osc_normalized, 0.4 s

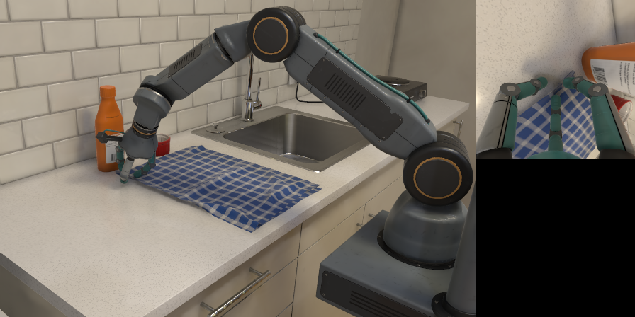R 748 174 934, 47 -4 -88, 44 -85 28, 30, tips 0 -24 147, 19 11 147, -19 11 147. Camera -139 882 1412, 56 -74 -36, -78 -62 5

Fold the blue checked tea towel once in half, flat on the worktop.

[-0.395, 0.114, 0.163, -0.007, 0.209, 0.088, 0.22, 0.000, -0.047, 0.000, 0.056, 0.029, 0.000, -0.059, 0.030, -0.002]
